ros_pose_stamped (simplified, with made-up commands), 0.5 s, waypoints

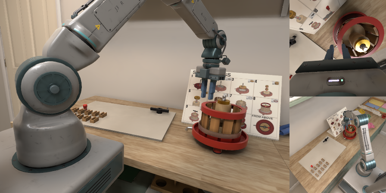R 558 -299 180, 0 0 -100, -56 -83 0, 26. Base. Camera -193 -337 344, 89 38 -24, 41 -91 4
pose: {position: {x: 0.5582, y: -0.2985, z: 0.1797}, orientation: {x: 0.956, y: -0.292, z: 0.000, w: 0.002}}
gripper: {position: 0.0259}
base: {forward: 0.0000, left: 0.0000, turn_left: 0.000}

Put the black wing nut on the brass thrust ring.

pose: {position: {x: 0.5876, y: -0.2516, z: 0.1830}, orientation: {x: 0.994, y: -0.112, z: 0.000, w: 0.002}}
gripper: {position: 0.0289}
